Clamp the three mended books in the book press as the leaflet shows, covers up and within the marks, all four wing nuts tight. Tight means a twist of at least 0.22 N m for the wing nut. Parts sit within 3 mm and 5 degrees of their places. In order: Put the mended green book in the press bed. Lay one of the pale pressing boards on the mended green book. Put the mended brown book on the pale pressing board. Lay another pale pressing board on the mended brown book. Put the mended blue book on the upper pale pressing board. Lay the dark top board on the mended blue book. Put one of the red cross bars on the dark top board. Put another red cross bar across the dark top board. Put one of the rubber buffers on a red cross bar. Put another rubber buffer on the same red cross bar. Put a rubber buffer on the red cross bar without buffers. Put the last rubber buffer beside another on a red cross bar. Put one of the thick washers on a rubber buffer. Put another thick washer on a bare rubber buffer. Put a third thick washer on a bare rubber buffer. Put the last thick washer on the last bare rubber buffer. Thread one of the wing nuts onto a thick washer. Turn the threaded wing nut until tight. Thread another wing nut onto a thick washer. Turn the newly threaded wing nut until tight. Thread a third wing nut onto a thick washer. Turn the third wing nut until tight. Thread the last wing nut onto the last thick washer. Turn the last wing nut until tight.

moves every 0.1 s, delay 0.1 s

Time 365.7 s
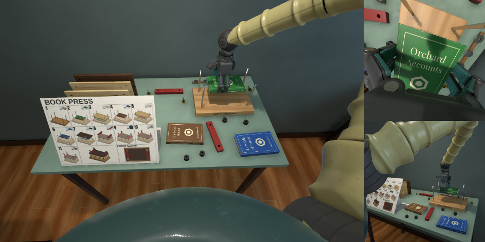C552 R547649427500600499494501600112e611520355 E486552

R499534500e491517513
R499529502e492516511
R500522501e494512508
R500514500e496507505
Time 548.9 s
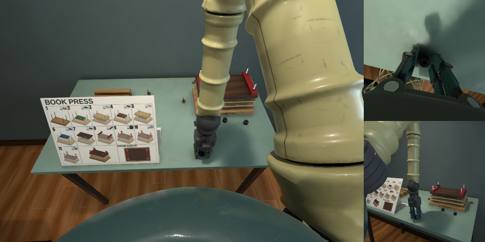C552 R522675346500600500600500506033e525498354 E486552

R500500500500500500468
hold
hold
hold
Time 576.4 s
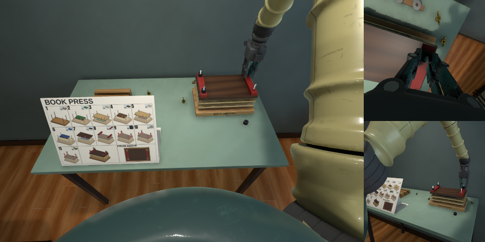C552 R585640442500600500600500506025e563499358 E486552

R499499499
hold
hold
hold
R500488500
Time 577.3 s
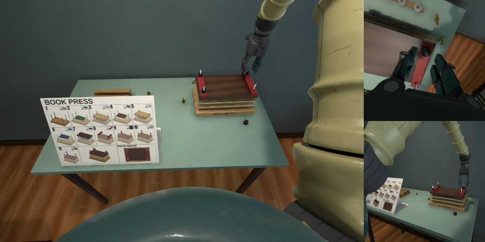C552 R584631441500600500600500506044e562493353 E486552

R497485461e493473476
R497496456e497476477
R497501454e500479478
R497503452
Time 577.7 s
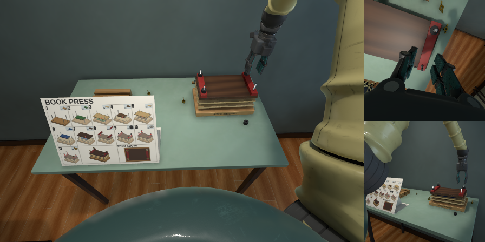C552 R583623425500600501600500506044e560481342 E486552

R498503452
R497508455
R496515458
R496525466
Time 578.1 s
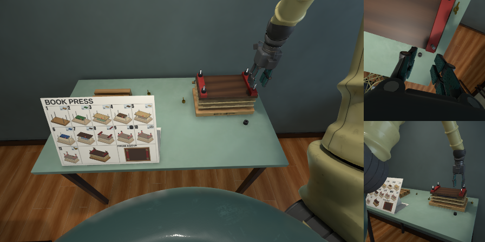C551 R582625405500600501600500506044e561473334 E486552

R498533475
R499540483
R500544488
R500545493
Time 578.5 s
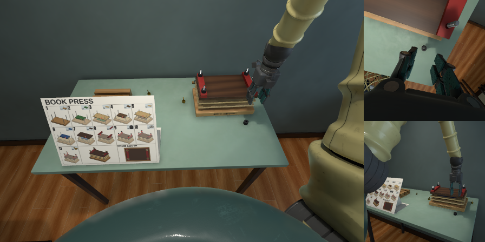C552 R581639393500600500600500506044e564476337 E486552

R500545495
R500543498
R500539500
R500529501
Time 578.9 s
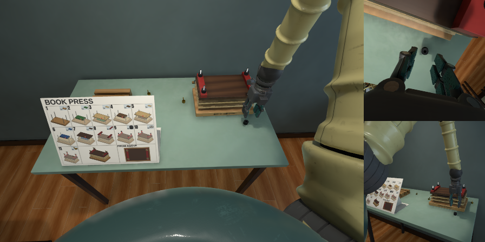C552 R581660390500600500600500506044e569489350 E486552

R499519500
R499508500
hold
hold
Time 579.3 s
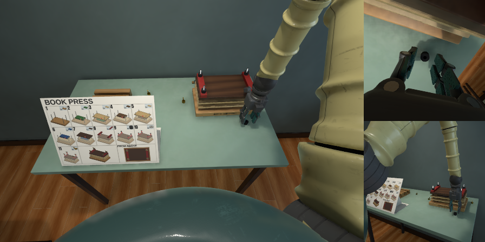C552 R581669391500600500600500506044e570497355 E486552

hold
hold
R500507500
R501513500500500500496
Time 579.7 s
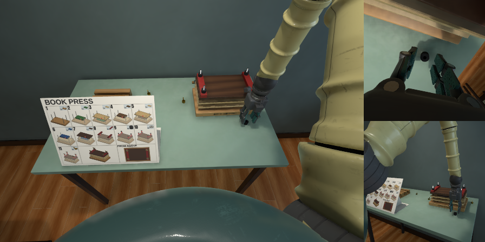C552 R582669391500600500600500506044e571497355 E486552

R501513501
R500509501500500500495
R499505500
R499503500
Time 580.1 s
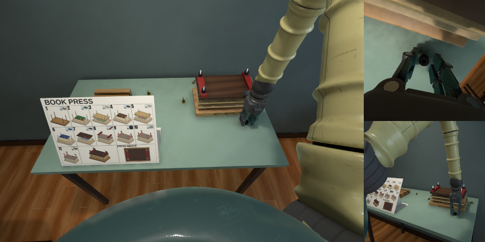C552 R582675391500600500600500506036e571501358 E486552

hold
hold
R499500499500500500496
hold
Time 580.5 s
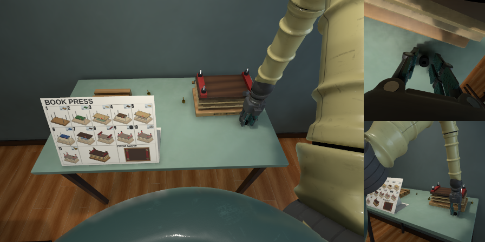C552 R582675391500600500600500506033e572502359 E486552

R499499500500500500468
R500499500
hold
hold
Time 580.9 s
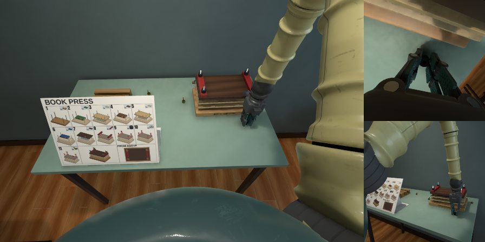C552 R582675391500600500600500506020e572502359 E486552

hold
hold
R499488500
R498476501
R497464501
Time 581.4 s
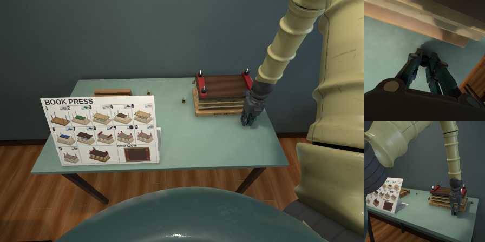C552 R582673391500600500600500506020e571500357 E486552

R497457500
R498454501
R499455503
R501454507
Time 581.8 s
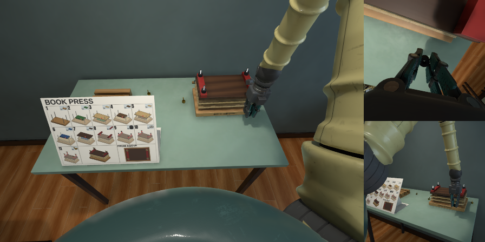C552 R581656392500600500600500506020e568487348 E486552

R503455509e487474475
R505458513e488479479
R505460519e492484483
R506465526e494490489
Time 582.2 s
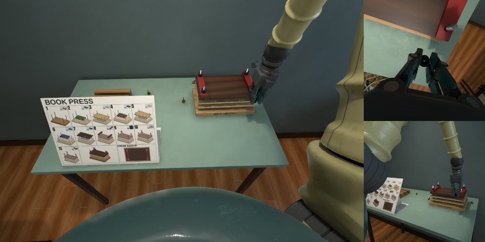C551 R582636396500600500600500506020e564475336 E486552

R506470532e496497497
R506480533
R506490530
R504502521
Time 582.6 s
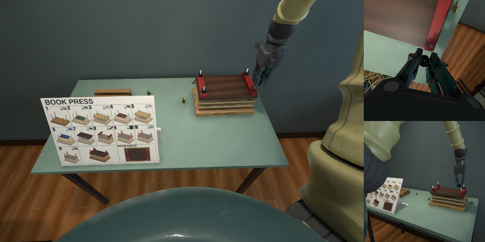C552 R585623409500600500600500506020e562473334 E486552

R502511510
R501511503
R500507501
R500504500
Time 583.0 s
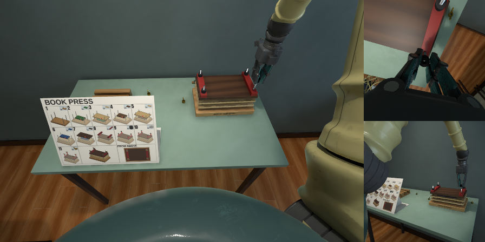C552 R586626414500600500600500506020e563477339 E486552

R500503500
hold
hold
hold
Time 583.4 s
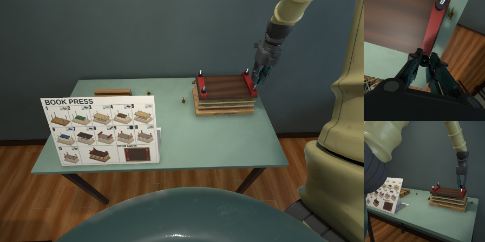C552 R586627415500600500600500506020e563478340 E486552

R500501499
R500502500
R500503500
R500503499
R500503499
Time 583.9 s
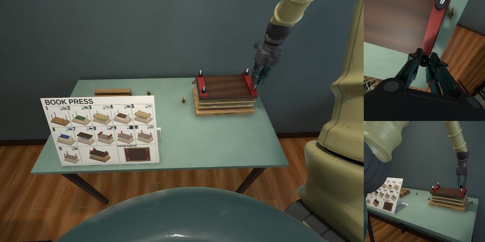C552 R586628415500600500600500506020e563479340 E486552

R500502500
R500502500
R499503499
R499502499
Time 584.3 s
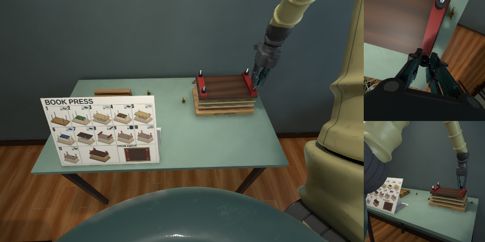C552 R586629415500600500600500506020e564479341 E486552

hold
hold
R500503500
R500506500
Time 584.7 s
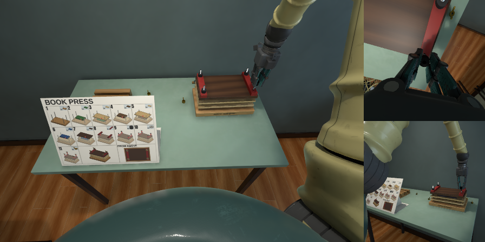C552 R586630415500600500600500506020e564480341 E486552

R500507499
R499507499
R499507500
R500508500
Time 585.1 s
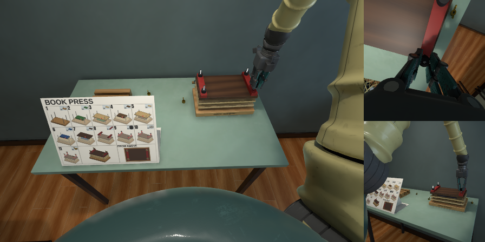C552 R586634414500600500600500506020e564481343 E486552

R500507500
R499505500
R499504499
R500504499
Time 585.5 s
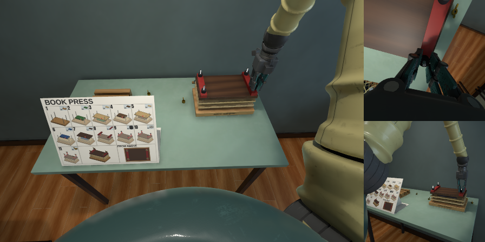C552 R586637415500600500600500506020e565483344 E486552

R500504500
R499503501
hold
hold
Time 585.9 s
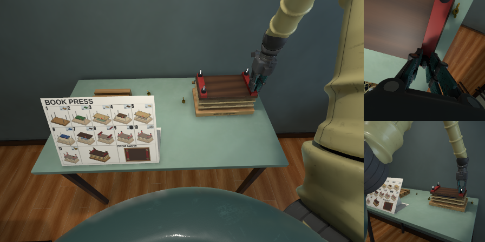C552 R586638415500600500600500506020e565484345 E486552

R500499499
hold
hold
hold
R500501500
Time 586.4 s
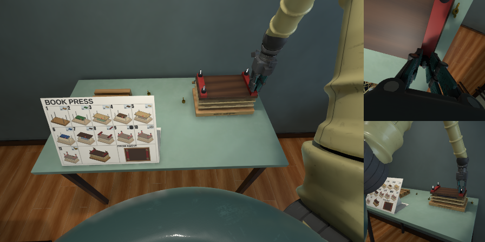C552 R586638415500600500600500506020e565484345 E486552

R500502499
hold
hold
hold
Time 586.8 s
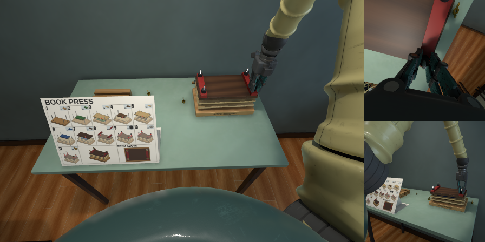C552 R587639415500600500600500506020e565485346 E486552

hold
R499500500500500500524
hold
hold
hold
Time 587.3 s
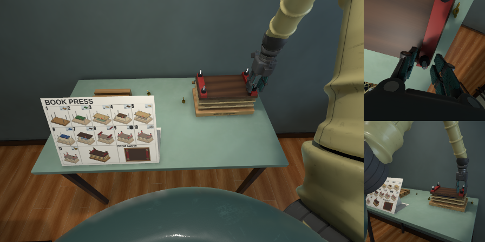C552 R586639415500600500600500506044e565485346 E486552

hold
hold
R500488500
R499476501
R495468506
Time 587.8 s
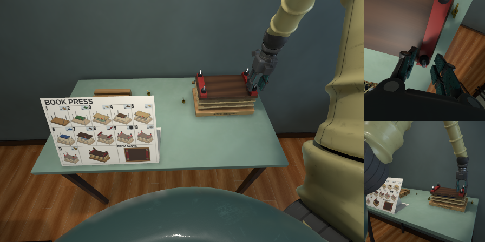C552 R586636415500600500600500506044e565484344 E486552

R491467513500499499500
R490476519500496499500
R490487521500492500500
R491495519500487500500
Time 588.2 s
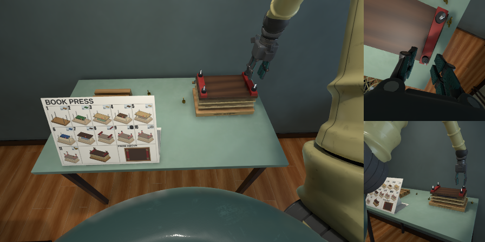C552 R583624421501600500599499510044e562479341 E486552

R491497515500484500500
R490498513500483500500
R491498512500483500500
R492498513500483500500
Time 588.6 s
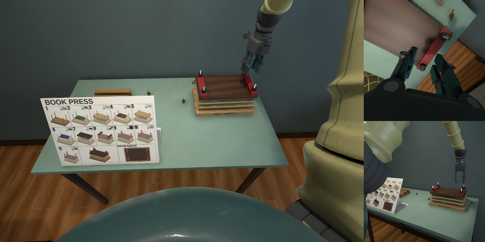C552 R579623428501600500594499534044e563481342 E486552

R493499513500483500500
R492500513500483500500
R491500514500483500500
R490500517500483501500
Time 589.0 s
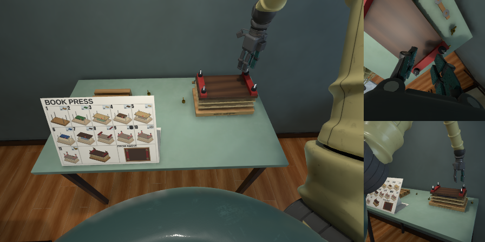C552 R576622434501600500582499558044e567484345 E486552

R491502519500483501500
R493506522501483500500
R495509524501483500500
R496509525500483500500
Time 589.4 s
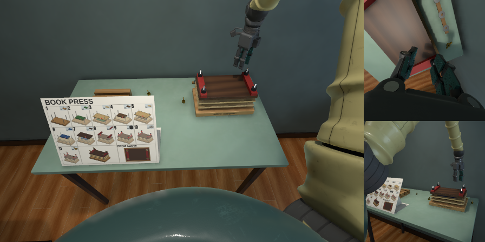C552 R572624443500600500564500577044e571489349 E486552

R496508526500483500500
R494507527501483500500
R493507526501483500500
R493509524500483500500
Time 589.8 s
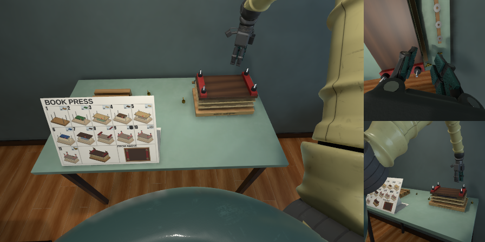C552 R570628455500600500541500591044e574499356 E486552

R493511524500484500500
R495519522501485500500
R496528519501486500500
R496536514501488500500
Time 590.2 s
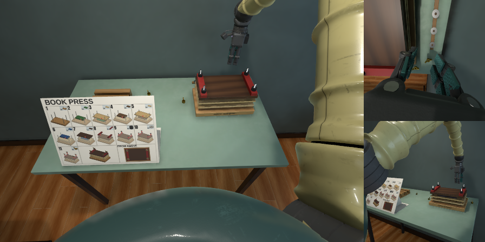C552 R568635465501600499518500598044e575510363 E486552

R496541512501489500500
R497544511501490500500
R498544511501491501500
R499542508501494501500
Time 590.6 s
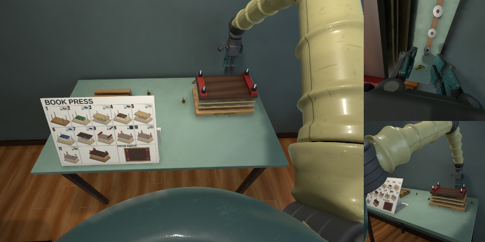C552 R566653471501600500501500600044e574526371 E486552

R499538504501497500500
R498528501
R498517500
R499507499
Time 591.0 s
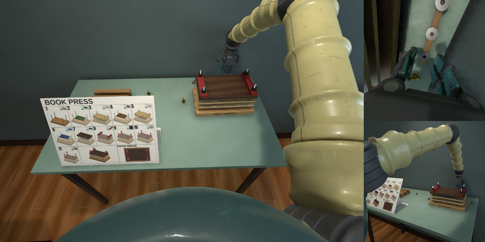C552 R566668473500600500496500600044e574539375 E486552

hold
R500499499
hold
hold
R500506500
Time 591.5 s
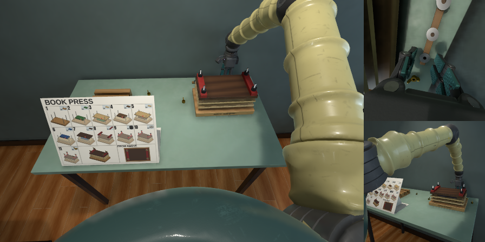C552 R566669473500600500497500600044e574540376 E486552

R501513501499500500500
R501514501
R501509501500500500496
R500504500
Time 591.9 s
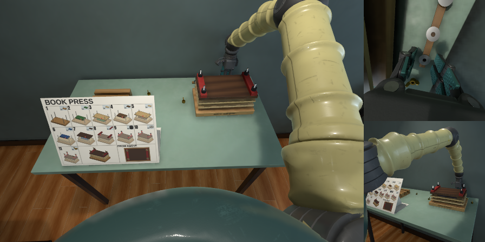C552 R566674473500600499497501600044e573544377 E486552

hold
R499501500500500500506
R500501500
R500500499500500500490
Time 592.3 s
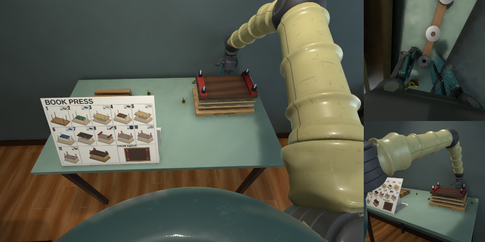C552 R566675474500600500497500600044e573546377 E486552

R500499499500500500496
hold
hold
R499499500500500500464
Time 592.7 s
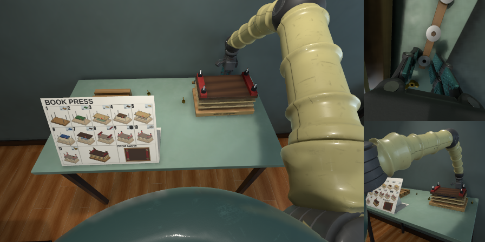C552 R567675473500600499497501600036e574546377 E486552

hold
hold
hold
hold
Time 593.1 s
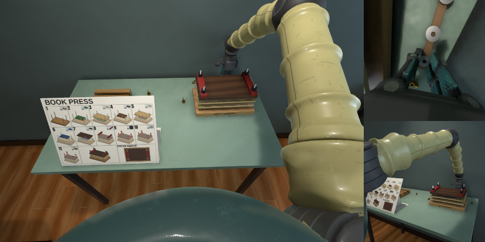C552 R566675473500600499497501600023e573546377 E486552

hold
R500488501
R501476501500501500500
R502466499500504500500
R502461496500509500500
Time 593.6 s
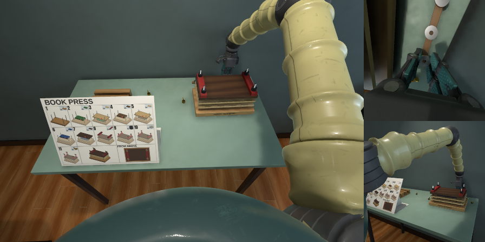C552 R567668474500600500498500600022e574542376 E486552

R502460495500513500500
R502463494500515499500
R502464494500517499500e492471490
R503464493500517500500e493472489
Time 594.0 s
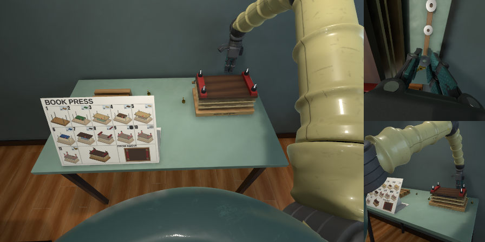C552 R568652472500600501519499598022e574529372 E486552

R505466490499517500500e496472488
R507470487499517500500
R508474486500517500500
R508477486500517500500
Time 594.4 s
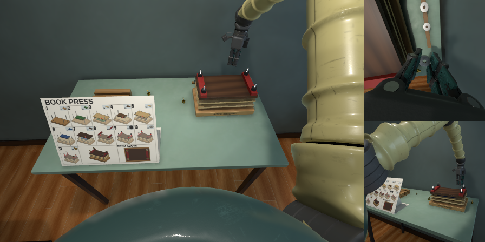C552 R571638467500600500544500590022e572516367 E486552

R507476486499516500500
R507476485499516500500
R509479481500517499500
R510483478500517500500
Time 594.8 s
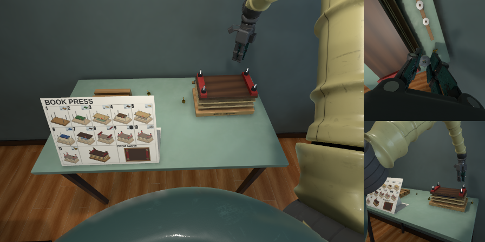C552 R574628460500600500565500576022e572505360 E486552

R512488475499517500500
R514493474499516500500
R514497476500514500500
R513500479500512500500
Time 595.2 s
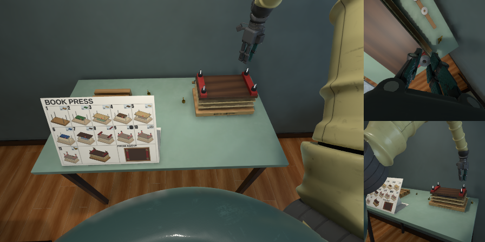C552 R580623450500600501582500557022e571495354 E486552

R509506486499508500500
R504511494
R502512499
R501508501
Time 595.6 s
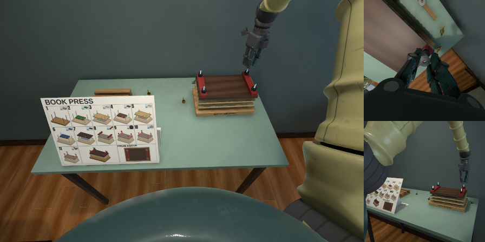C552 R584627445500600500587500549022e572493352 E486552

R500504500
R500502499
hold
hold
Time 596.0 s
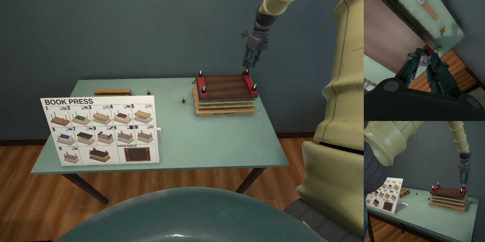C552 R584629445500600500587500549022e573494353 E486552

hold
R499499500
hold
hold
R500501500
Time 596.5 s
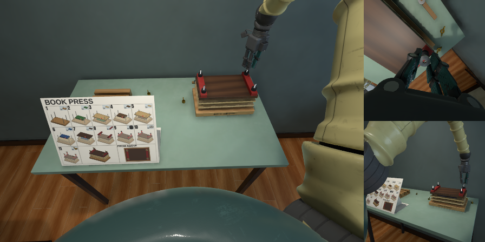C552 R584629445500600500587500549022e573494353 E486552

R501502501
hold
R500501500
hold
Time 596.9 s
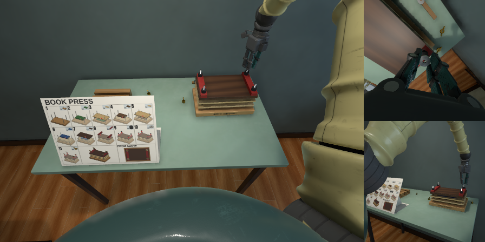C552 R584630445500600500587500549022e573495353 E486552

hold
hold
R499500499
R500501499
R500502499
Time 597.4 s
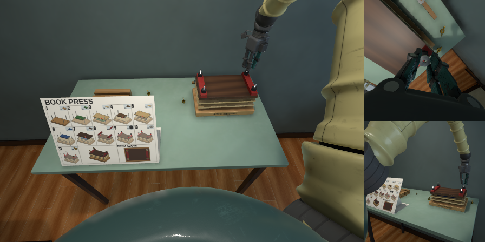C552 R584630445500600500587500549022e573495353 E486552

R500503500
R499503500
R499502500
R500501500
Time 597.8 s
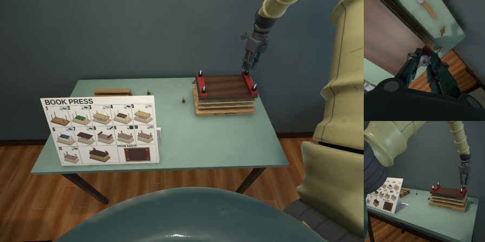C552 R584631445500600500587500549022e573496354 E486552

hold
hold
R499502500
R500505500
R500507500
